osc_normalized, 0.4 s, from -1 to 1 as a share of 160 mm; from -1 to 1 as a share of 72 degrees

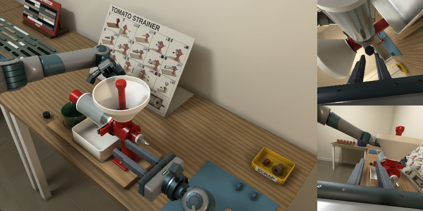R 488 -54 218, 0 100 -1, 100 0 0, 35. L 673 109 185, -34 -92 -18, 47 0 -88, 29. Base. Camera 93 -508 888, 58 49 -65, 65 -76 2

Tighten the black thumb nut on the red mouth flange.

[-0.004, 0.000, 0.002, 0.000, 0.000, 0.000, 0.46, -0.240, -0.002, -0.082, 0.000, 0.000, 0.000, 0.55, 0.000, 0.000, 0.000]
